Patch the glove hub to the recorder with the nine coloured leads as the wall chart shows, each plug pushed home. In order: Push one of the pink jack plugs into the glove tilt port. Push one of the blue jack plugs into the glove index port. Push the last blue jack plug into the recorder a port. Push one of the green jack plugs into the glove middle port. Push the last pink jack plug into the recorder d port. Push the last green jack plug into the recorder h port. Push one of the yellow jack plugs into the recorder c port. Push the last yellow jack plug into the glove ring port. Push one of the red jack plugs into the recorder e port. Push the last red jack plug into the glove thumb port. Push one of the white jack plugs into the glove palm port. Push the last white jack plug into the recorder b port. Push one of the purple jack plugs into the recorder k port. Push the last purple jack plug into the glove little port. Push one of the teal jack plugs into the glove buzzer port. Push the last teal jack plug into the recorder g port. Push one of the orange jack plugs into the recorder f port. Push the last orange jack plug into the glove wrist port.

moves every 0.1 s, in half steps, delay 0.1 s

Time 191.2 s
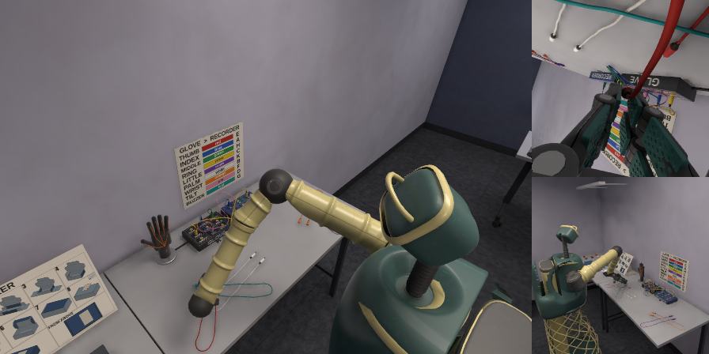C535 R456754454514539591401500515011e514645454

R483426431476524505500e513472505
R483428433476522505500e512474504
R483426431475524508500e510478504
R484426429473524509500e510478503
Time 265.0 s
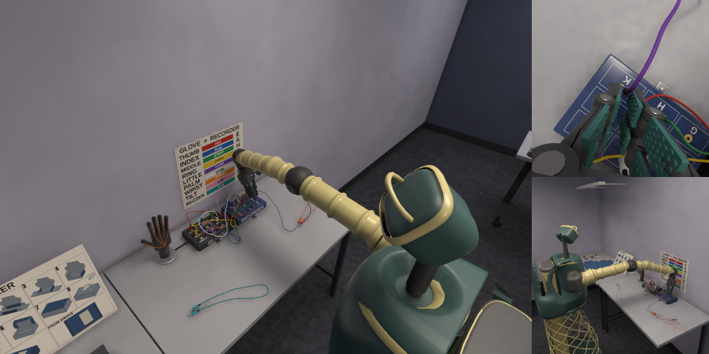C535 R488760586528595488461500408011e538674497

R503498501
hold
R499500498
R499500498
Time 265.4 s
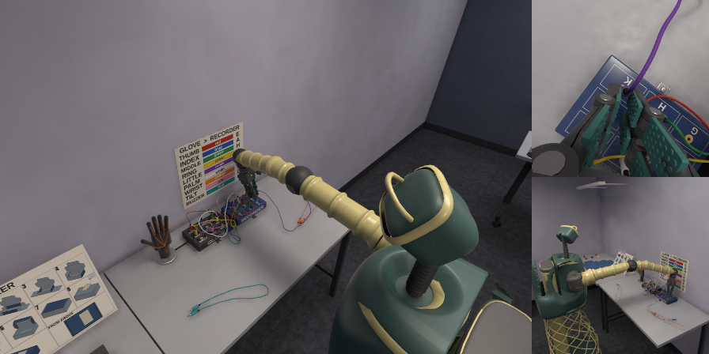C535 R488760586528595488461500408011e538674497

R500498500
hold
hold
R504508498
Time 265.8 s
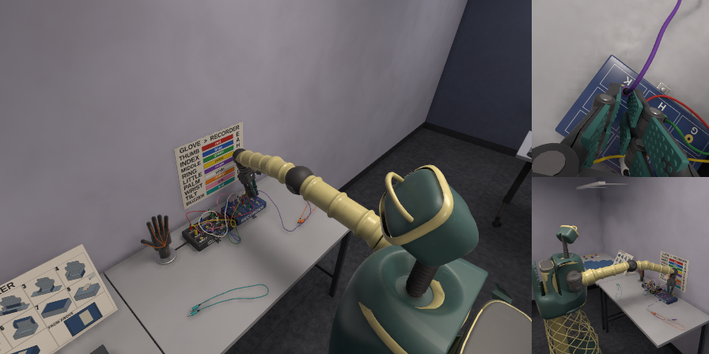C535 R488760587528595488461500408011e538674497

R506514500
R502514499
R500510500
R500508500
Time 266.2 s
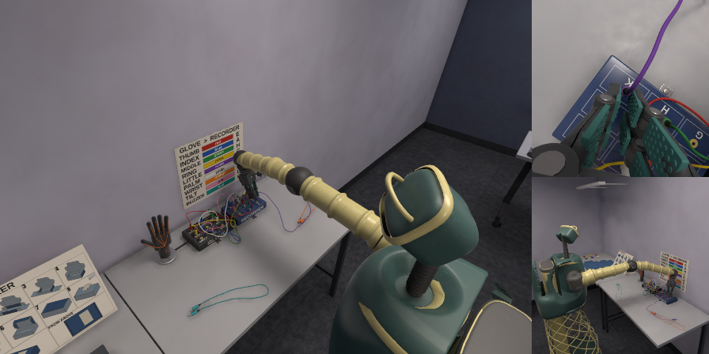C535 R489763587528595488461500408011e538675498

R499508498
R499508498
R501506497
R502504499
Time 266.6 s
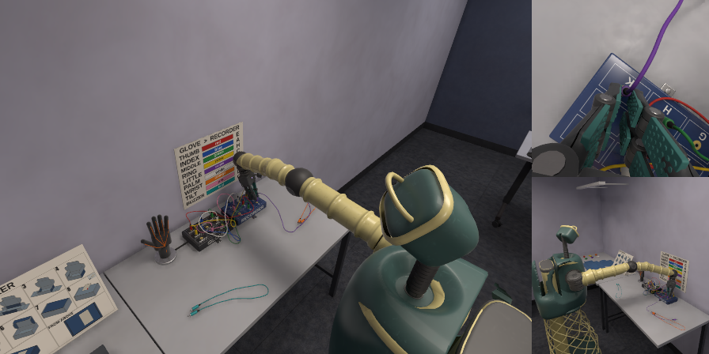C535 R489765586527595488461500408011e538676498

hold
hold
R503508501
R503516501
